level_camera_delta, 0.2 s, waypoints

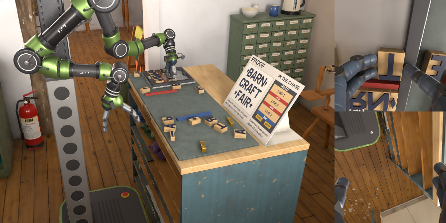R -202 780 1373, 27 96 5, 95 -27 17, 126, tips 0 -75 146, 12 74 147, -12 74 147. L 20 827 2011, 0 100 1, 31 1 -95, 41, tips 0 30 145, 12 -29 147, -12 -28 147. Base. Camera 876, 0 47 89, 100 1 0

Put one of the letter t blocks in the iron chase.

R500500500i500500500m500500500 L500499500500500500504t500503500i500500500m500499500 B500500500
